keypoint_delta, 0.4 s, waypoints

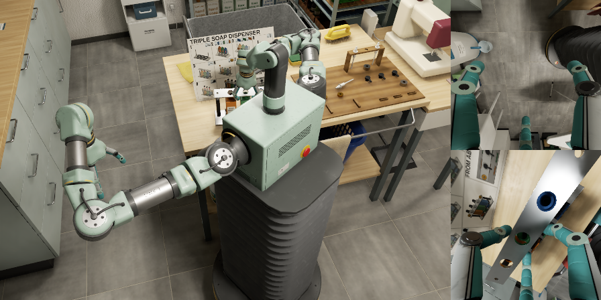R 43 1086 1331, -2 95 30, 3 30 -95, 60, tips 0 -35 146, 33 21 148, -34 22 148. L -432 915 747, 0 100 0, 73 0 69, 142, tips 0 82 147, 71 -41 147, -71 -41 147. Base. Camera 1231, -3 74 67, 100 4 0

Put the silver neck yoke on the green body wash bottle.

R499509496504503489504496518t500505499i499496500m501497500 L500500500
